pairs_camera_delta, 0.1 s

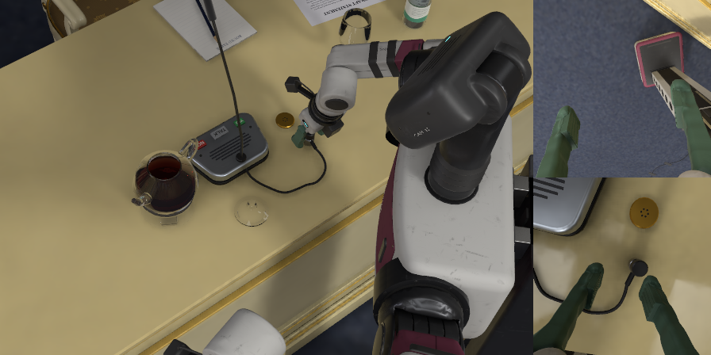R 88 -92 1836, -21 33 92, 80 -49 36, 42. L -31 292 1097, -5 55 84, 14 -83 55, 100. Camera 1553, 5 -55 -84

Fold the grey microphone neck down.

R: position x=-18 y=-13 z=-45 rotation rx=+0.3 ry=+0.3 rz=+0.1 grip=-39 | L: position x=+0 y=+0 z=+0
